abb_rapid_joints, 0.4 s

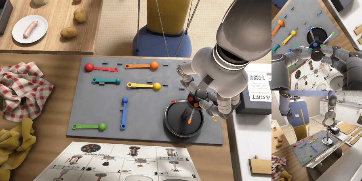R joints 125 -3 -113 65 -84 41 99, 841 154 1098, 0 0 -100, 59 81 0, 21, tips 0 -23 158, 15 19 159, -15 21 159. Torso joints 529. Base. Camera 1040 47 1555, -37 -12 -92, -21 98 -5
MoveAbsJ [125.0,-3.3,-113.1,64.9,-84.2,41.4,98.9], vmax, fine, tool0;
g_MoveTo 20.9;
Set_thumb [0.0,-23.3,158.1];
Set_index [15.2,18.9,159.3];
Set_middle [-15.2,21.2,159.5];
Set_torso [528.6];
Set_base [0.0,0.0,0.0];

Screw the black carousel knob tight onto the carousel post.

MoveAbsJ [124.8,-3.5,-113.2,64.6,-84.3,41.5,141.6], vmax, fine, tool0;
g_MoveTo 6.1;
Set_thumb [0.0,-17.4,155.8];
Set_index [15.2,13.4,157.2];
Set_middle [-15.2,17.0,158.0];
